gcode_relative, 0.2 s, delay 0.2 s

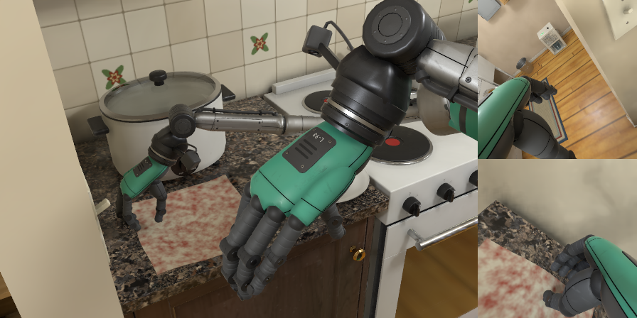R 538 -564 39, 0 0 -100, 100 -4 0, 30, tips 15 24 125, 21 69 125, 4 69 125, -12 70 122, -27 72 109. L 490 -86 332, 0 0 -100, -100 0 0, 96, tips 15 12 123, 21 -106 124, 4 -106 125, -13 -107 122, -28 -104 102. Camera 669 220 669, -34 -77 -54, -90 44 -6

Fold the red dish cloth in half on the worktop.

T1 G91 G1 X0.0 Y0.0 Z0.0 A0.0 B0.0 C0.0 S30.0
